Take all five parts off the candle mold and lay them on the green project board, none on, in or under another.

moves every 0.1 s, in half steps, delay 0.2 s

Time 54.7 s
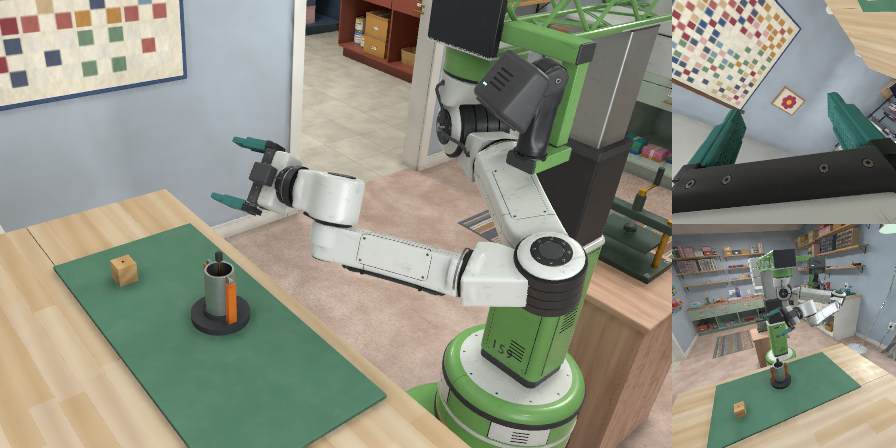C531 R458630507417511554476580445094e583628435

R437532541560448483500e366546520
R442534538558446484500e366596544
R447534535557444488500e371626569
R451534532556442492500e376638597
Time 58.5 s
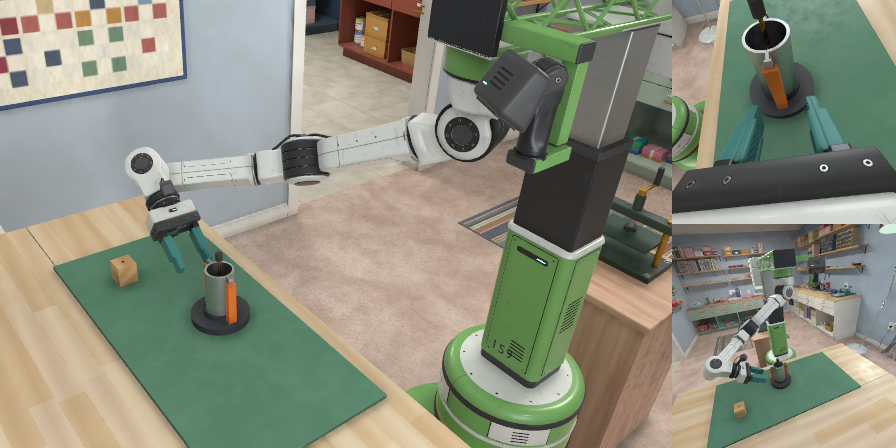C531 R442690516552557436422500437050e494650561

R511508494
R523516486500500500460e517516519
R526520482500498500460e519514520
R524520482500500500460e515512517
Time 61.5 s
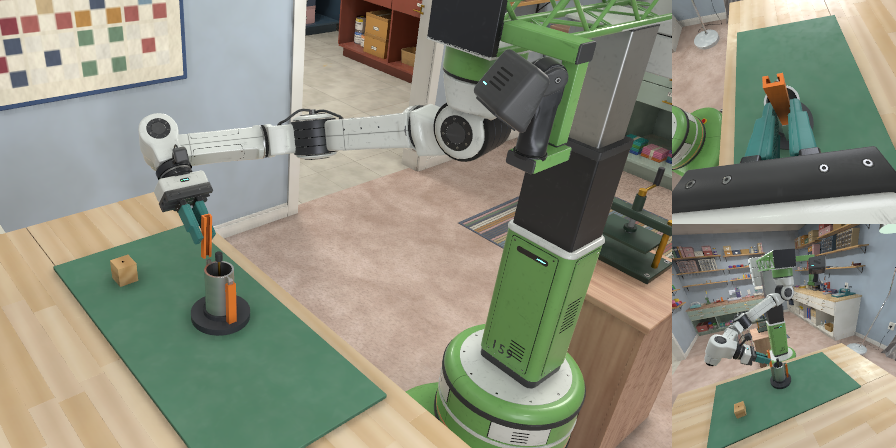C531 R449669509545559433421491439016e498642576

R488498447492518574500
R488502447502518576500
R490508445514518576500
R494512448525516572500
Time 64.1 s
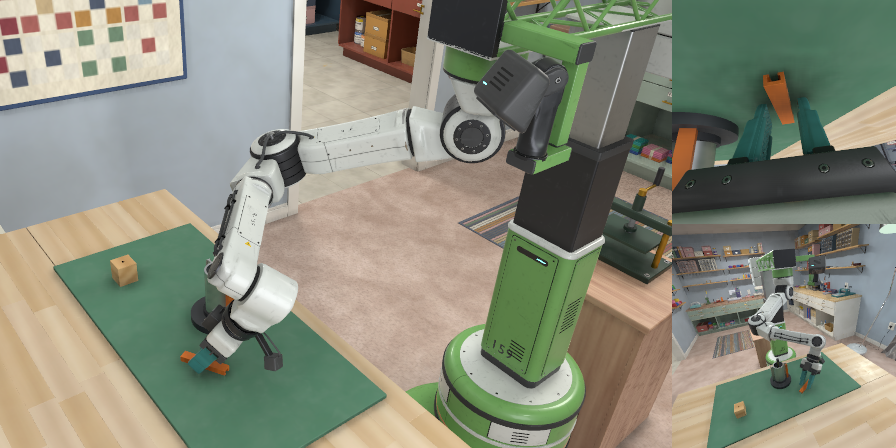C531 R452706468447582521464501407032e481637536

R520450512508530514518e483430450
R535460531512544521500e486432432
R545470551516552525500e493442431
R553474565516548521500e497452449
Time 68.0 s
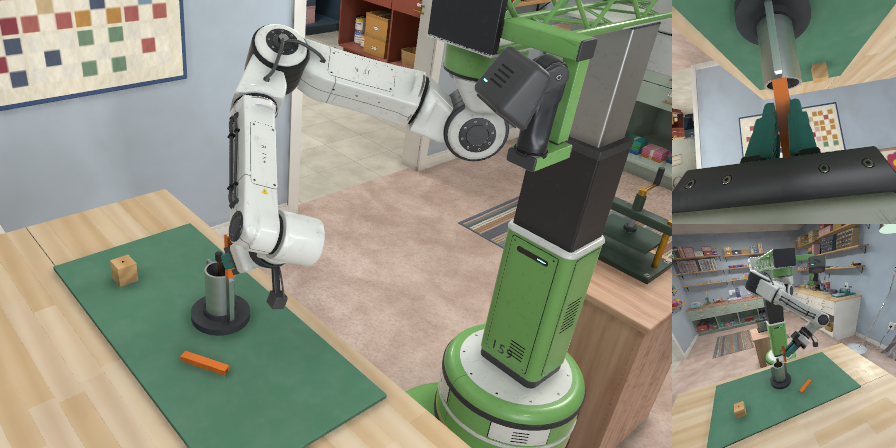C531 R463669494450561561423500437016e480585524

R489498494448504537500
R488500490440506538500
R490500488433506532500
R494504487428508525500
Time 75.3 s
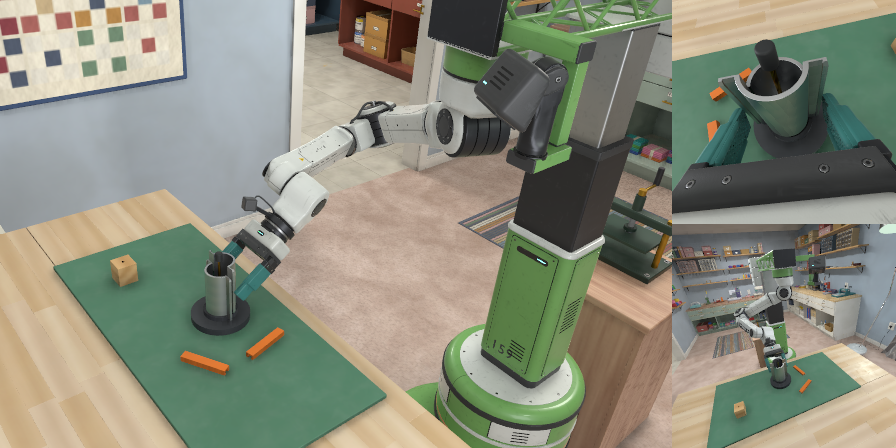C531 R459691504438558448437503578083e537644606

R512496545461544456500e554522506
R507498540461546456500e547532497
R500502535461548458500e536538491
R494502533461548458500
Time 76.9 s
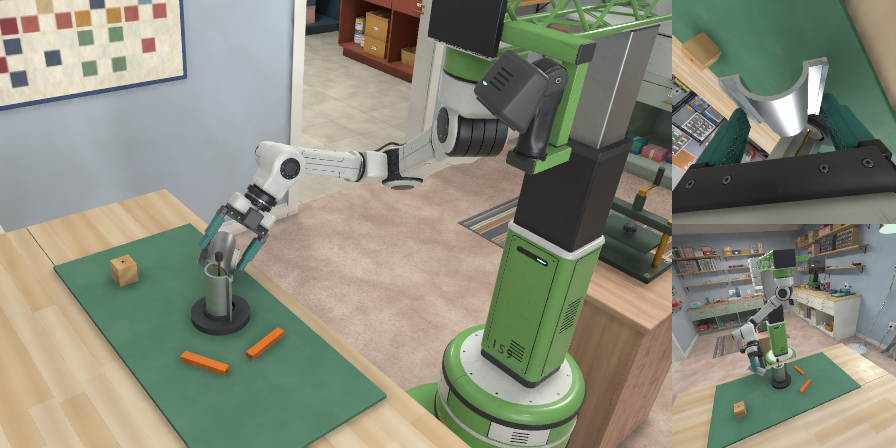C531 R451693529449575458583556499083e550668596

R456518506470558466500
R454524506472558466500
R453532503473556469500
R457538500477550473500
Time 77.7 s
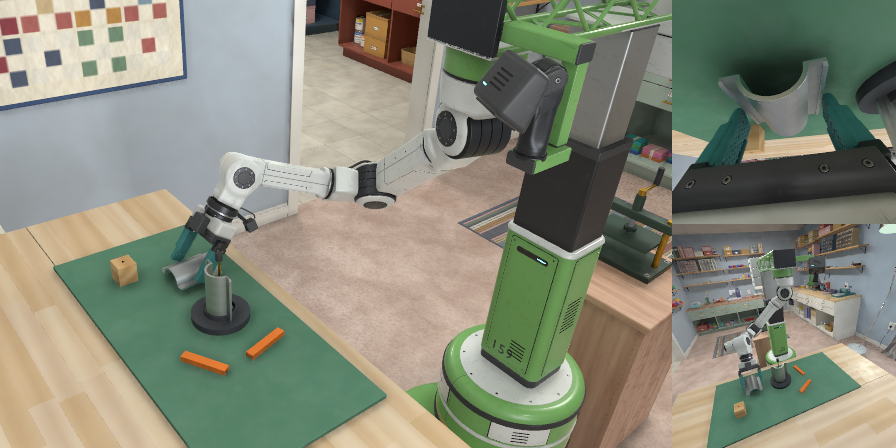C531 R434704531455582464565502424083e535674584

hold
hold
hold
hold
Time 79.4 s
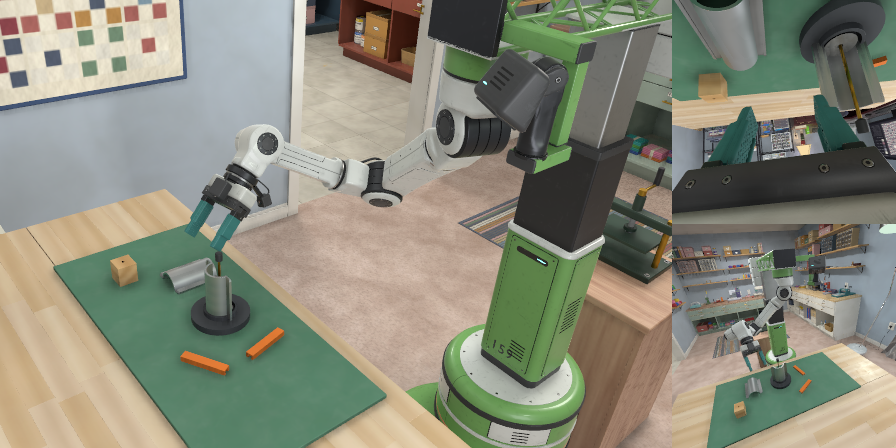C531 R446679522455568442579500439061e541675586

R546466460491490502500
R531482475494494501500
R516492489
hold
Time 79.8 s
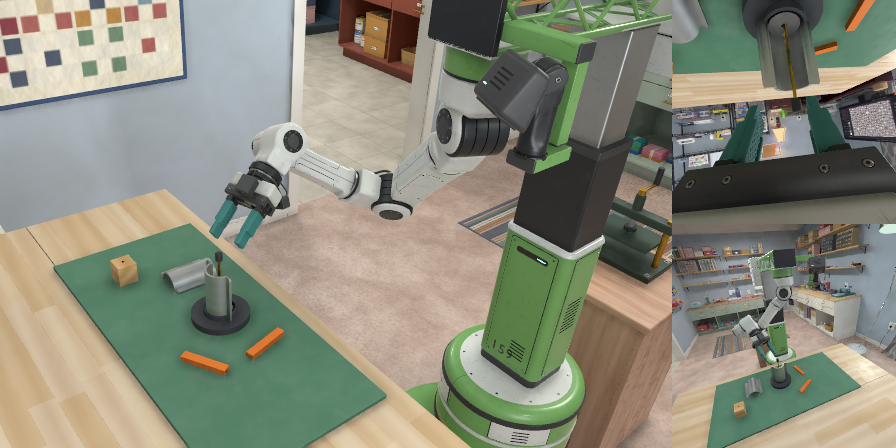C531 R459670511458559431586500448050e546680582

hold
hold
R494508489
R488516479500500500460
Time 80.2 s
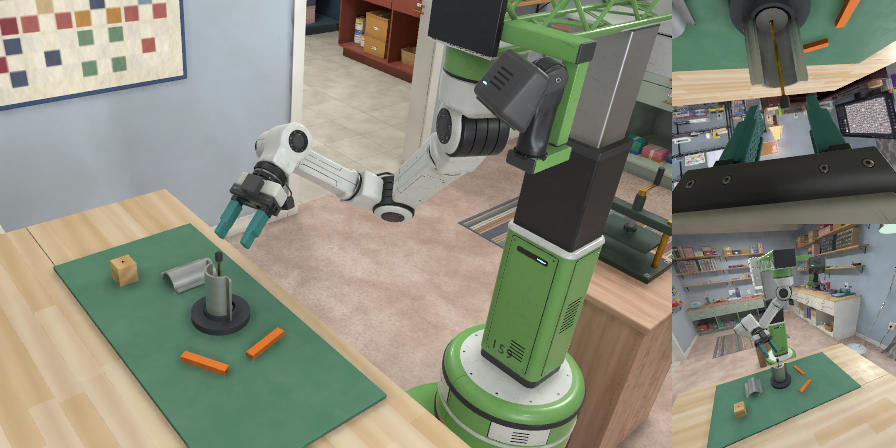C531 R461669510459558429586500449050e547681582

R486520475500500500460
R486520477500500500460
R488518477500500500460
R490516480500500502462
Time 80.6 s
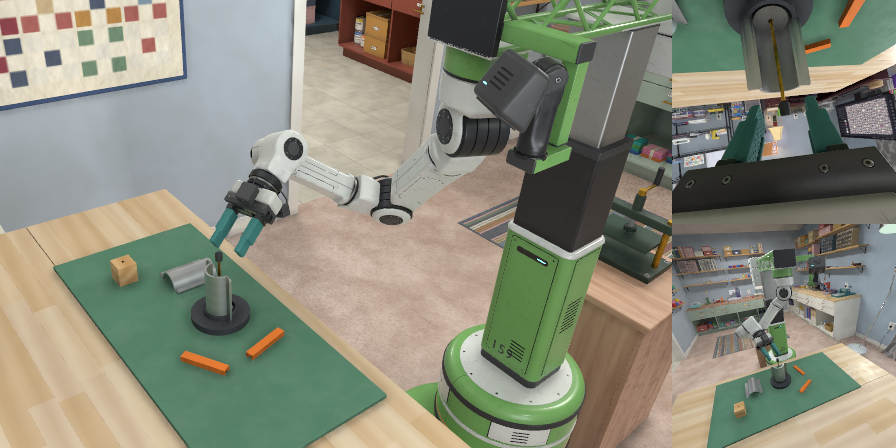C531 R459672506459558429586500449043e545682580

R494510487
hold
hold
hold
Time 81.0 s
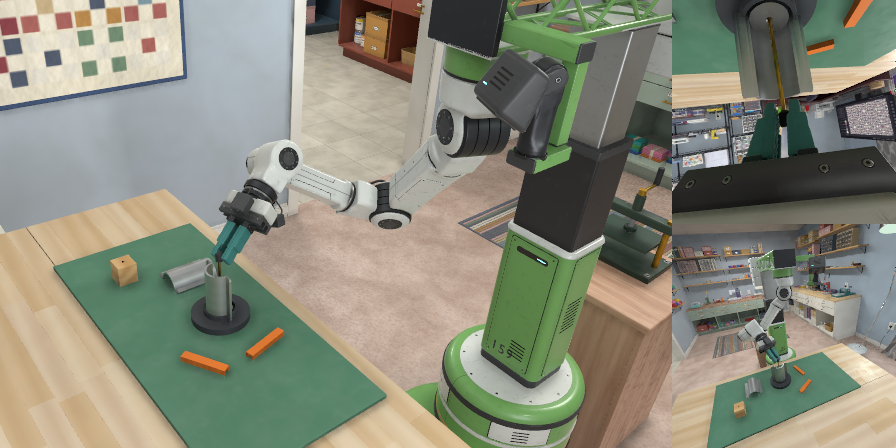C531 R457675502458557429586500449013e544683578

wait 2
R500488500
R500476500
R500466500
R500466500
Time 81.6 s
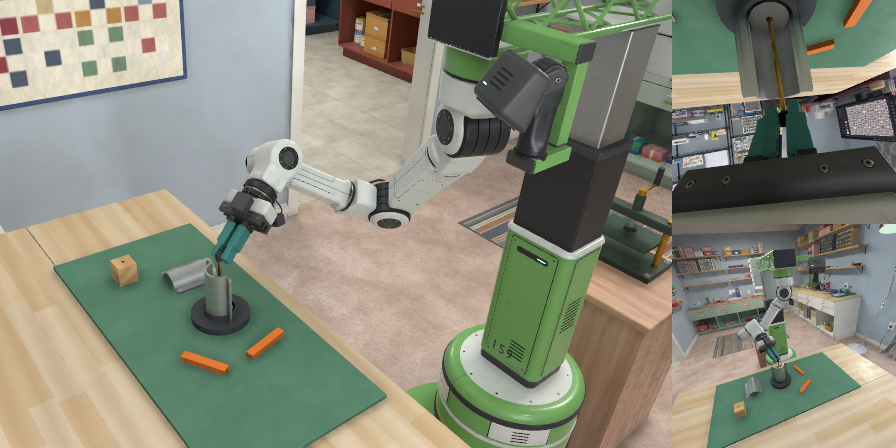C531 R457675502459558430586500449012e544683578

R500474500
R500476500
R500484500
hold
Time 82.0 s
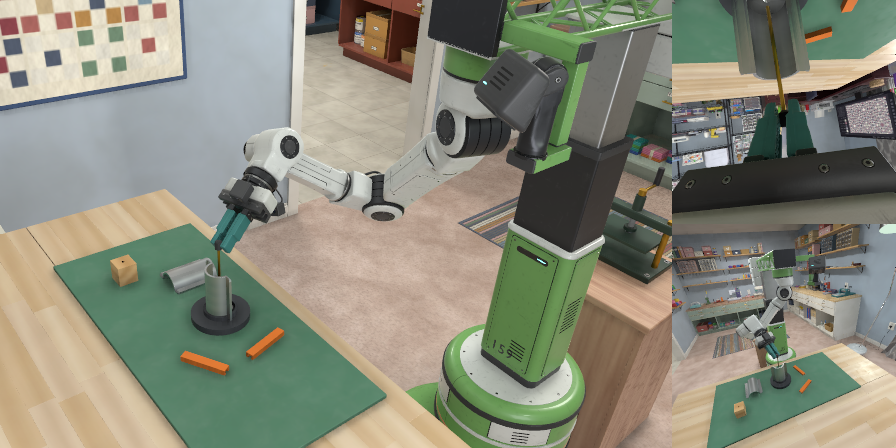C531 R457668502458557429586500449012e540680580

hold
R519494508503496505500
R541492512508490510500e525498517
R564496494514484515500
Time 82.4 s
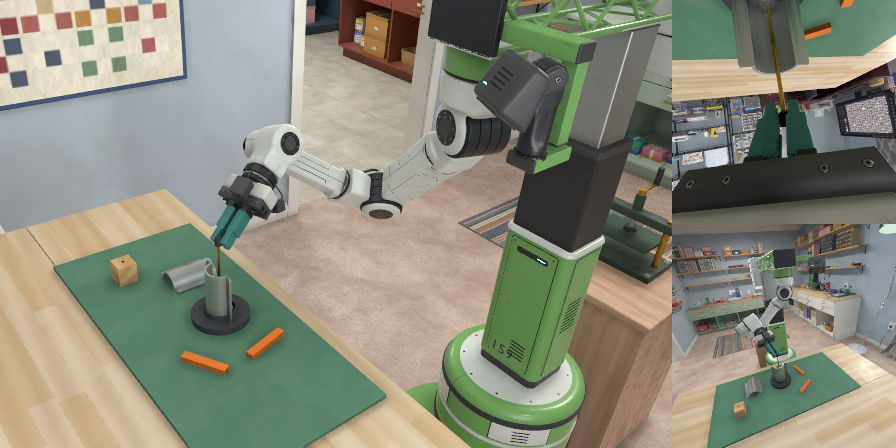C531 R457667502458557429586501450012e539679581

R577504470519480520500
R576516441525472529500
R567528423530464536500
R556536417535458541500
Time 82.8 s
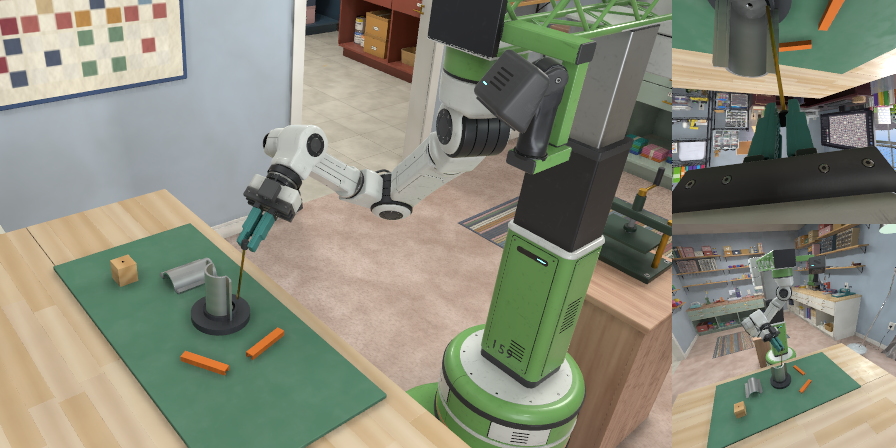C531 R471666499459560431591518462012e545680583

R547536421536452545500
R537536432538448548500
R531534441538448548500e443464510
R526532450538448546500
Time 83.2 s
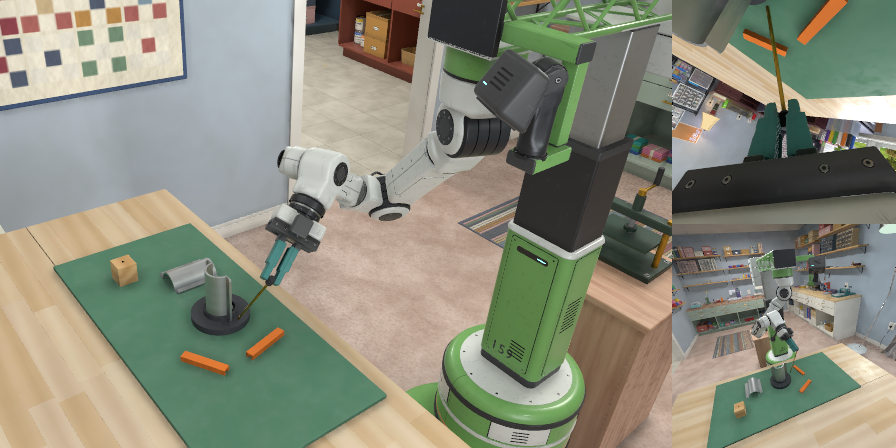C531 R482674482461564434586552500012e542680581

R523530455538446546500
R520530461537444543500
R518530467537444543500
R515528472535444543500
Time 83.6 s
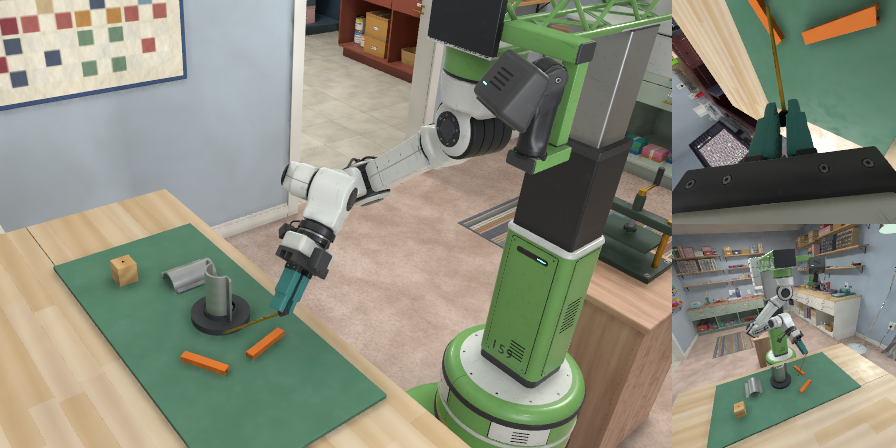C531 R487681471463570438554570547012e529672582

R513528474535442541500
R512530478535442539500e426432484
R512528480535442539500
R513528484533440539500
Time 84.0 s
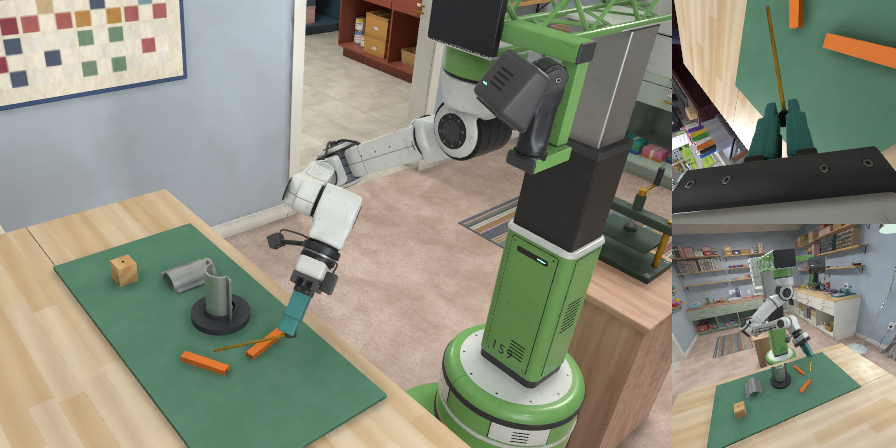C531 R490688465466575443505562578012e514661581

R511530486533438539500
R508532489534436537500
R510534492532436535500e443426459
R509540496530438534500e449430456
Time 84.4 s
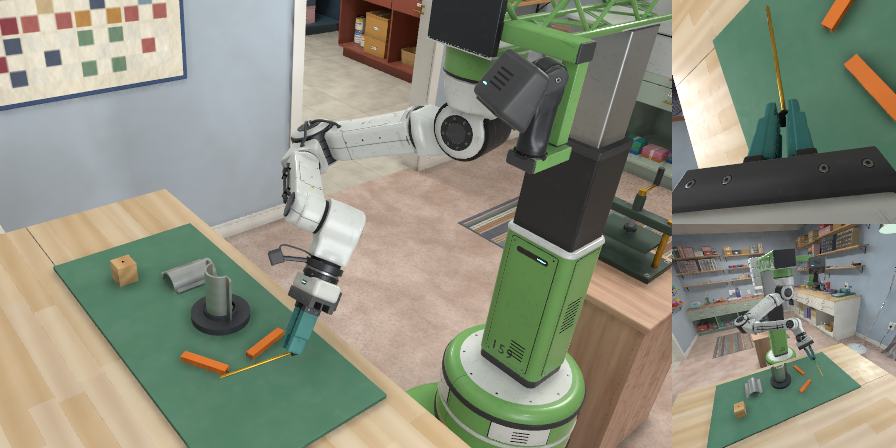C531 R493694462468579448454535581012e500646575

R507544497527442531500
R504540499521460520500
R502534500512478510518
R502518500505490505500
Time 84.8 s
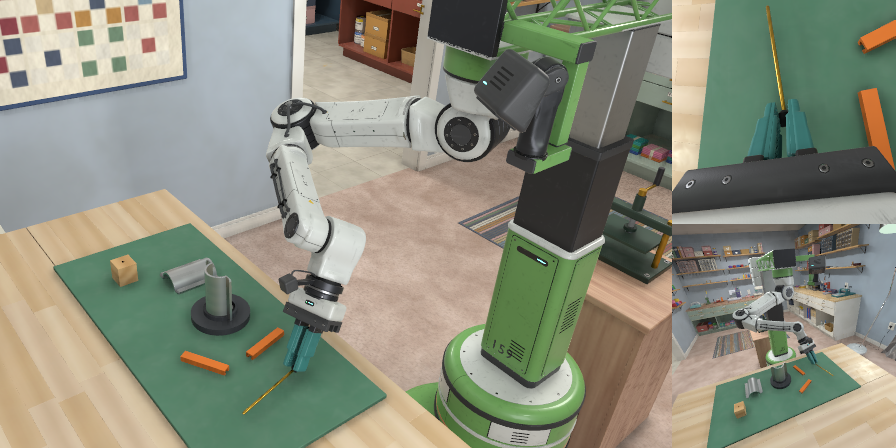C531 R494703461471583452418505557012e489632566

hold
R500502500
hold
hold
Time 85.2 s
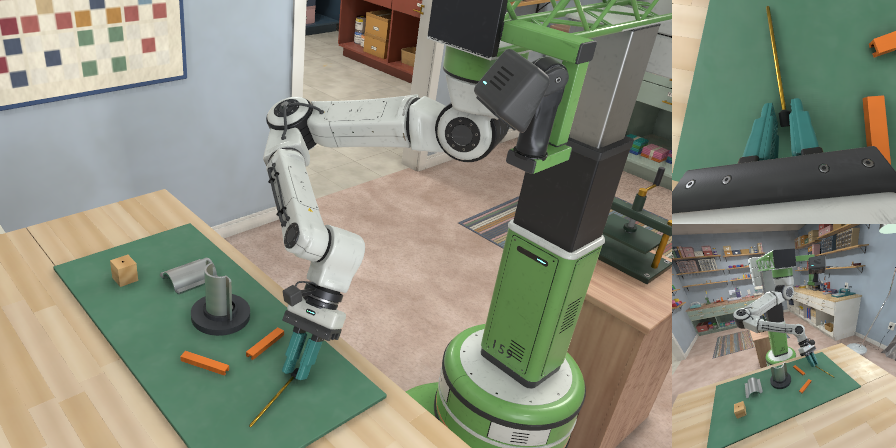C531 R494707461472583453414500551023e487631563

hold
hold
hold
hold
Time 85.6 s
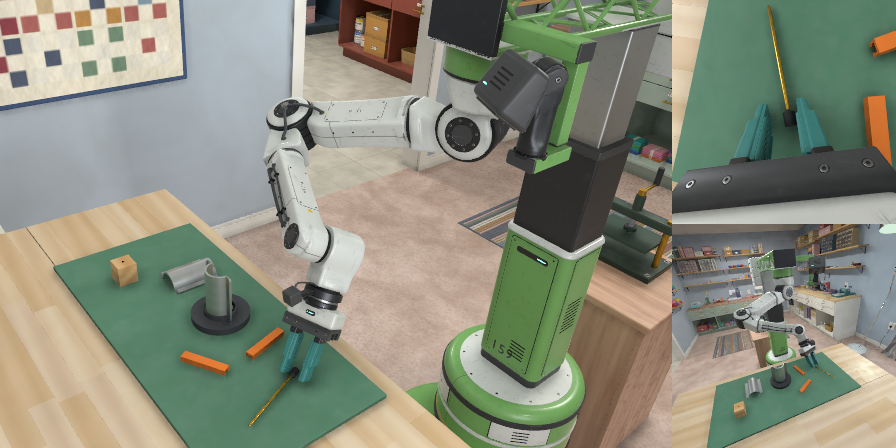C531 R494707460472584453414500551030e487631563

R502480502
R499460504
R495436515
R490424531500500500540e503424537
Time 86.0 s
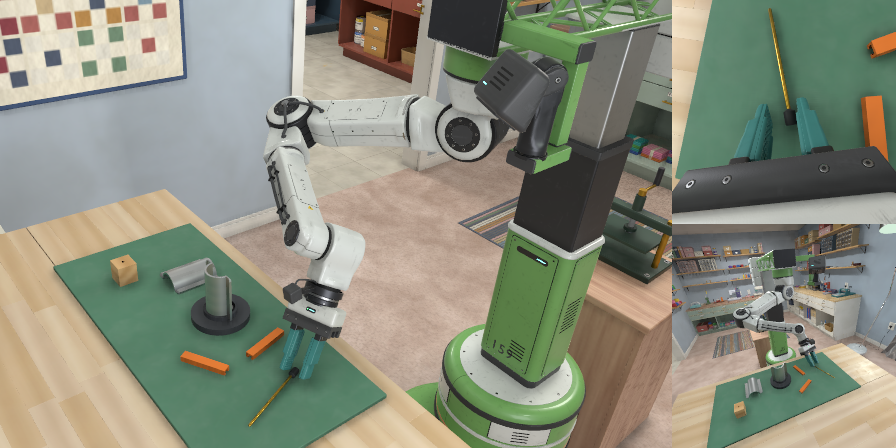C531 R495704461472584453414500551030e487630564

R479432555500500500540
R468454573498500500540
R459480586498502500540
R452498591498504502540e562448583
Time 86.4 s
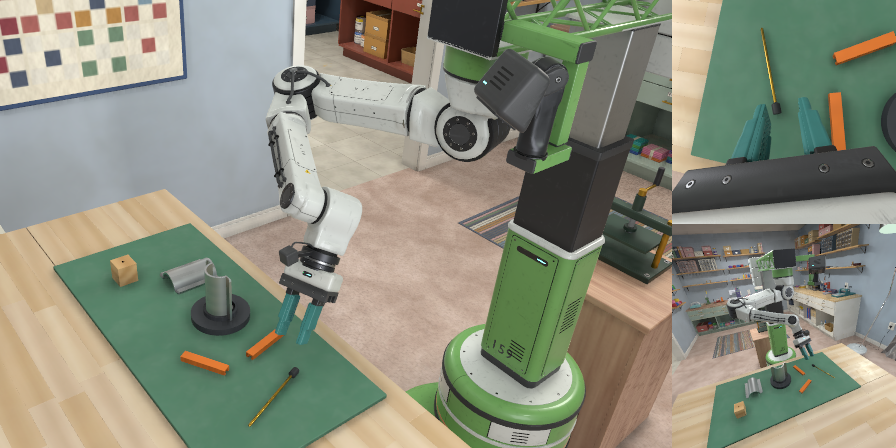C531 R491690469471583453414500551038e489616571

R447508590495506503540e563456575
R441510589491508504533e565466567
R431508585486512510500e567488564
R428506578481520513500e573520565
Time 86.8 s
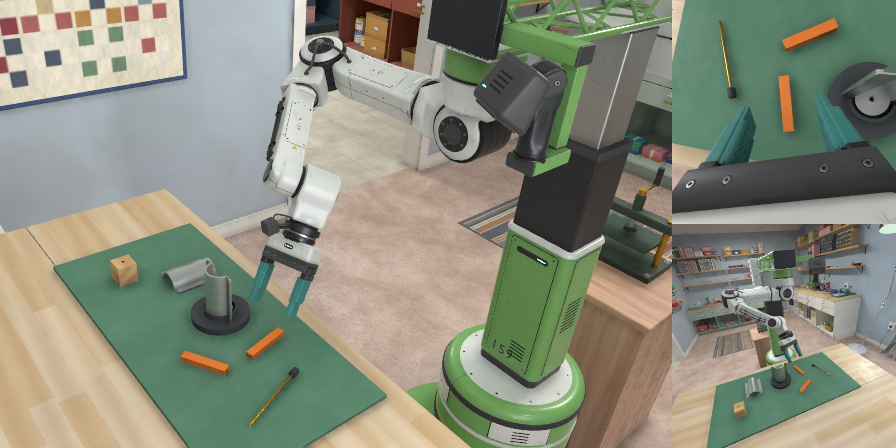C531 R481690488469582451416500554074e501605589

R433498563476528520500
R442494546473534525500
R460494529475530524500
R477494516482522519500
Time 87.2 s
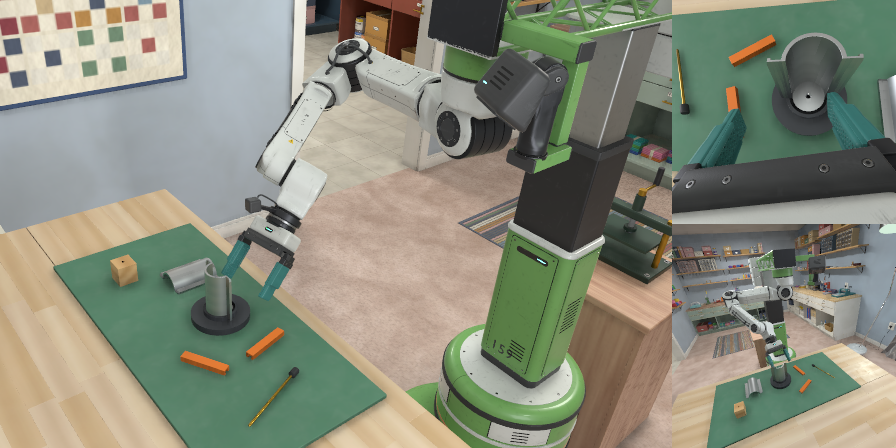C531 R466691503452569446426500567094e517610603

R489498506492512511500
R498498502497506504500
hold
hold
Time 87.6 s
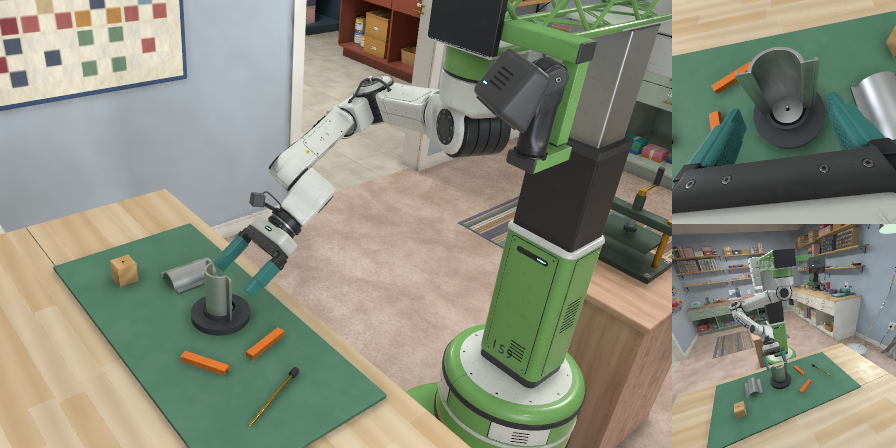C531 R462690506437557447436500576094e533631609

R491508492
R483516485
R479520482e473516483
R479518482500500500470
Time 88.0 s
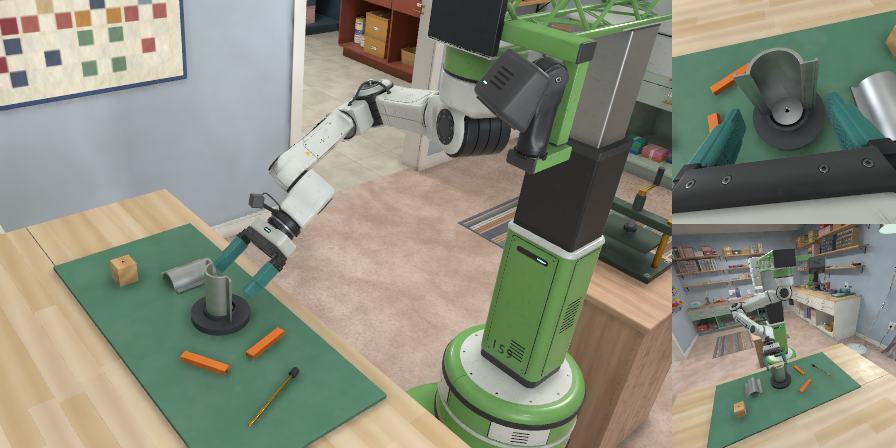C531 R461691506437557448436500577094e533633609

R481518482
R483516485
hold
R496502497
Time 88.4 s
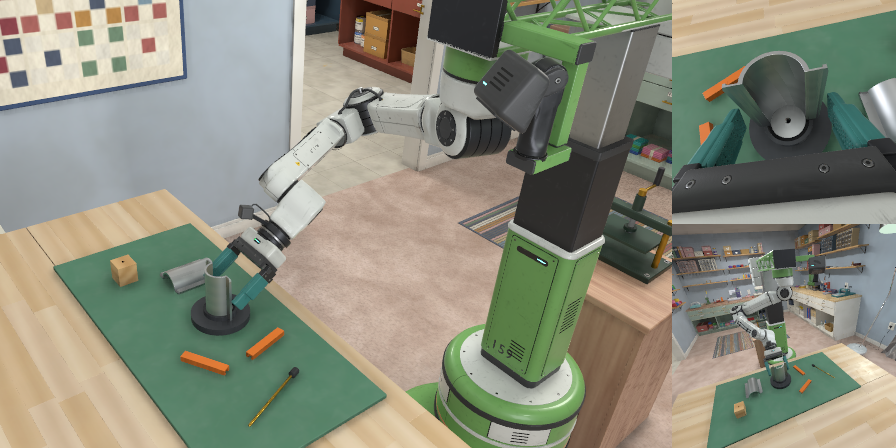C531 R456695502437557448436500577093e528637605

hold
hold
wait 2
R500488500
R500478500
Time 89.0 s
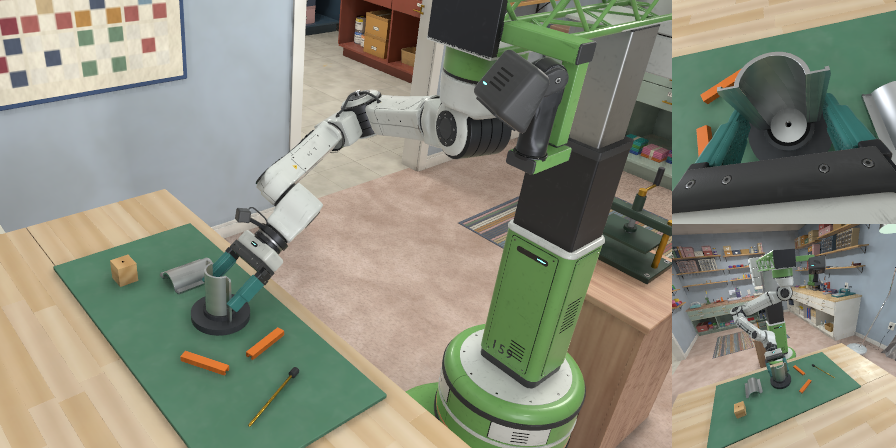C531 R455696501437557448436500577083e527638604

R500472500
R500476500
R500484500
hold
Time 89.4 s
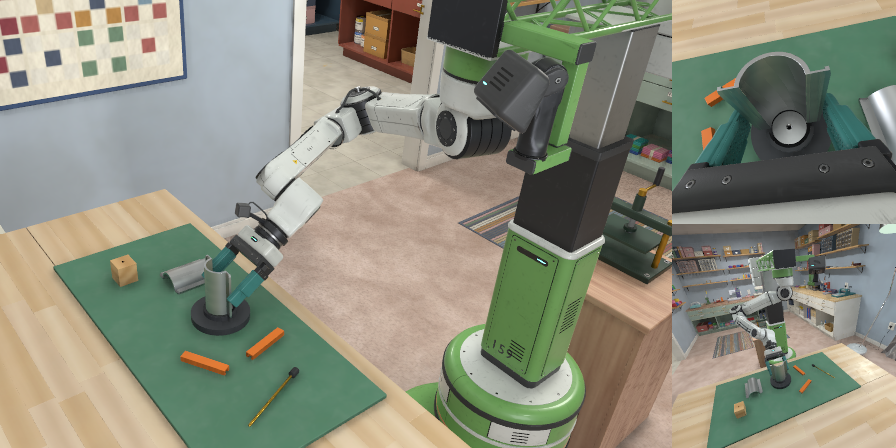C531 R455692501437557448436500577083e526636604

R502498500
hold
hold
hold
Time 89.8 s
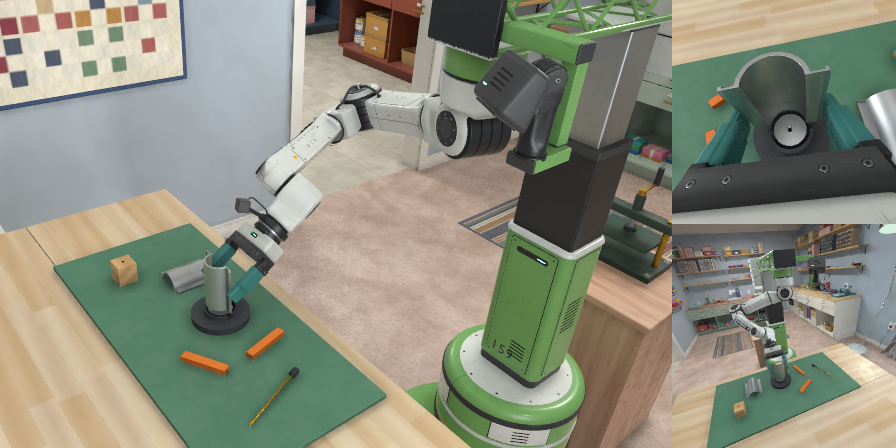C531 R455690501437557448436500577083e526634605

R500494502488510490500e504502501
R497488507476524475500
R488482520468536464500
R480480533461544458500
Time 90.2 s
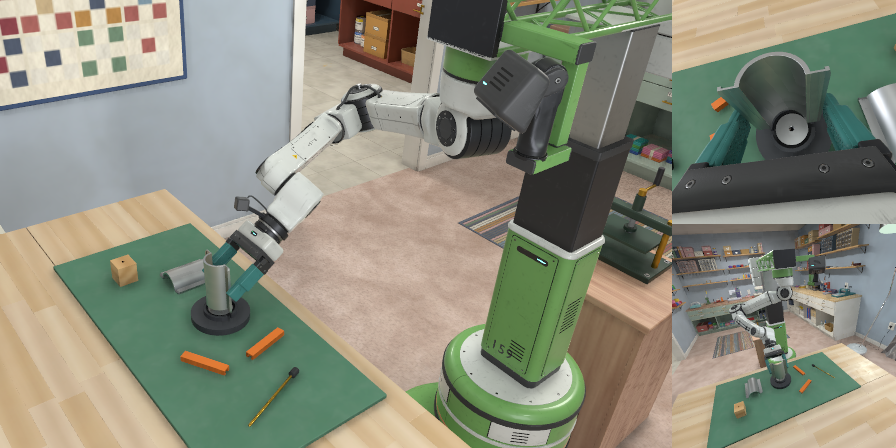C531 R455690501437558448441508580083e527635605

R469484547458548455500e525510509
R463488558458550455500e521502508
R458492563459550456500e519508506
R457496565459552456500e518516503
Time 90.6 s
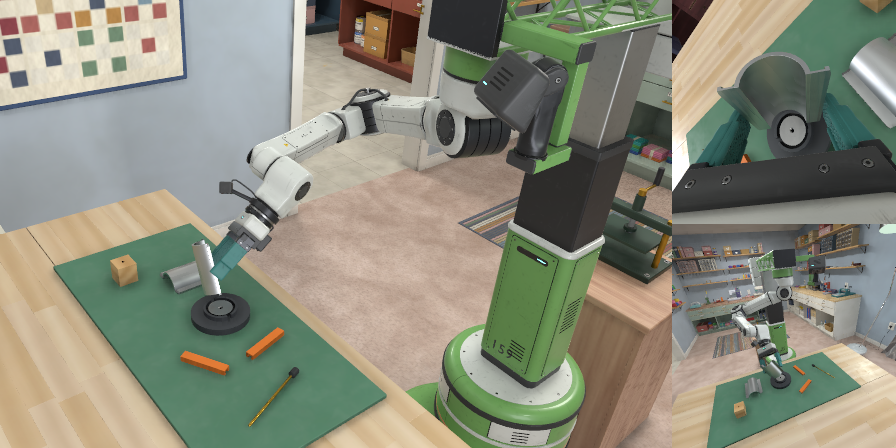C531 R450686509440563450477546586083e531637606

R457498565459552456500
R457500565461554458500
R458504563461556458500
R460506560461556458500
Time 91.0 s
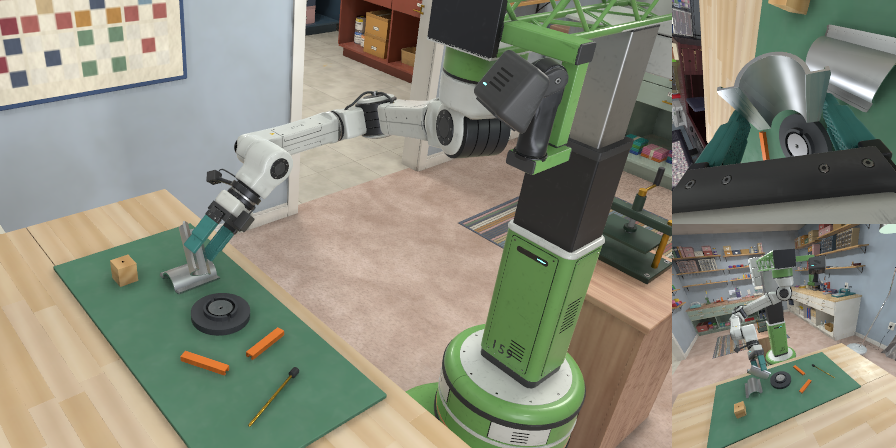C531 R441686523443568453527569567083e534640607

R462508560463556458500
R463510558465556461500
R463510556465558461500
R465512555465560461500
